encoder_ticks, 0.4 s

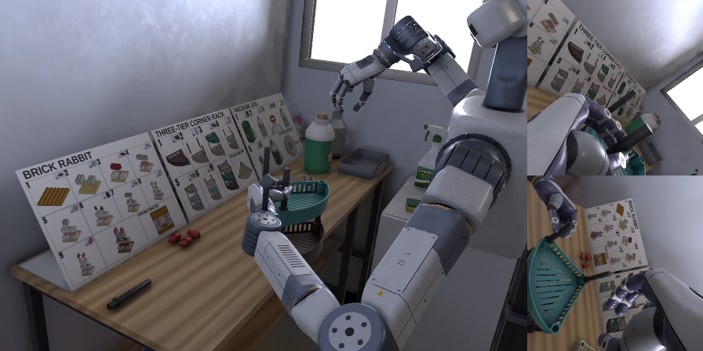R joints 123 47 -79 132 92 -84 38, 402 -111 412, 25 -24 -94, 71 70 1, 30, tips 15 24 124, 24 69 125, 7 69 125, -10 41 66, -21 39 60. L joints 15 58 -30 116 139 -28 8, 462 112 242, -21 -98 -1, -98 21 -1, 10, tips 14 -34 124, 22 -59 125, 5 -58 125, -10 -43 56, -22 -41 51. Torso joints 731. Camera 32 1022 659, 44 -82 -36, -87 -49 6
3449,2586,1146,3544,3089,1093,2478,30,15,24,124,24,69,125,7,69,125,-10,41,66,-21,39,60,2220,2703,1711,3370,3631,1735,2142,10,14,-34,124,22,-59,125,5,-58,125,-10,-43,56,-22,-41,51,731

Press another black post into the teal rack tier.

3449,2585,1146,3545,3089,1093,2479,30,15,24,124,25,69,125,7,69,125,-10,41,65,-21,39,60,2217,2700,1713,3365,3632,1730,2138,0,14,-40,122,22,-56,124,6,-54,123,-11,-43,56,-22,-41,51,731
